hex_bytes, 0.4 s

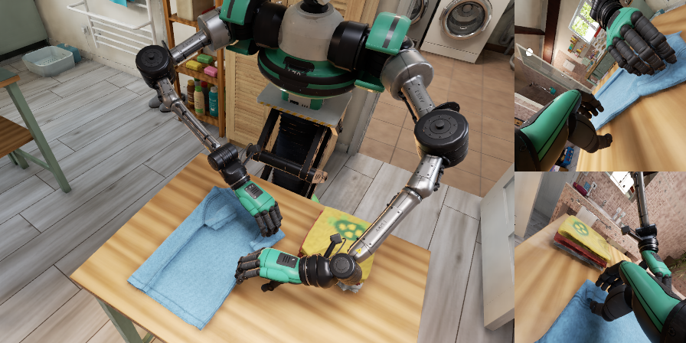R 72 708 518, 21 96 -18, 72 -28 -63, 29, tips 15 25 124, 21 69 126, 4 69 126, -13 70 122, -28 71 109. L 39 691 350, -46 89 -7, 82 39 -42, 46, tips 15 -16 124, 21 -77 125, 4 -77 126, -13 -78 122, -27 -80 109. Base. Camera 745, 4 70 71, 100 -6 0

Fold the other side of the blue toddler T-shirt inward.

8097D48A9800800800B15800800800800800800800800800800800800800800800800800800800800800869800800800800800800800800800800800800800800800800800800
